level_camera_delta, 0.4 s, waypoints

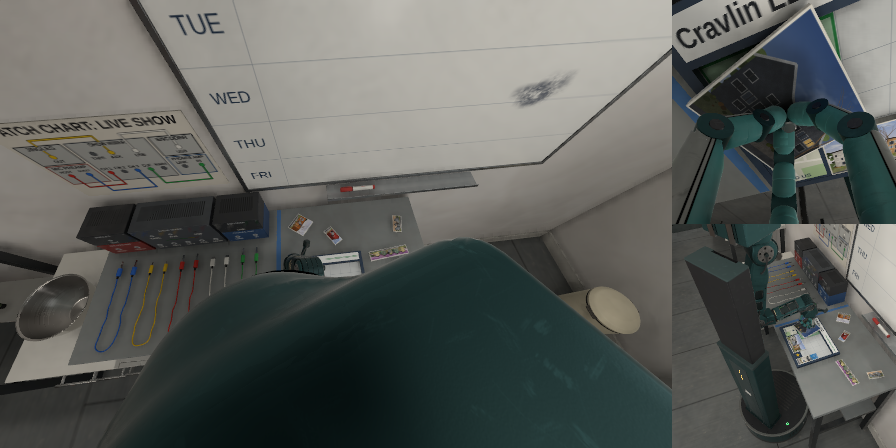R -121 819 195, 1 100 -9, 72 -7 -69, 4, tips 0 -7 150, 11 6 152, -10 6 151. Base. Head -39 63. Camera 1686, 0 89 46, 100 0 0

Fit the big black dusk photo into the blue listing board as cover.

R500498499503442502531t500528479i464479466m535480467 B500500500
